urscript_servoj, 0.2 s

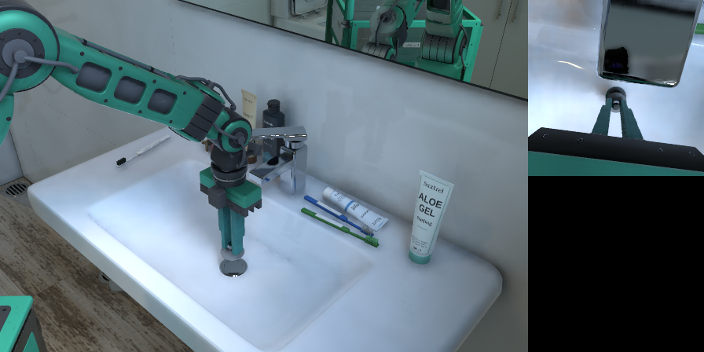R joints -32 31 5 100 4 49 -12, 755 283 824, 0 0 -100, 71 -71 0, 20. Camera 793 -564 1550, 3 84 -55, 100 -3 0
servoj([-0.5585, 0.5396, 0.0807, 1.7448, 0.0762, 0.8470, -0.2131])
rq_move(216)

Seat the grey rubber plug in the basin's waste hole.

servoj([-0.5584, 0.5642, 0.0805, 1.7573, 0.0758, 0.8100, -0.2125])
rq_move(255)
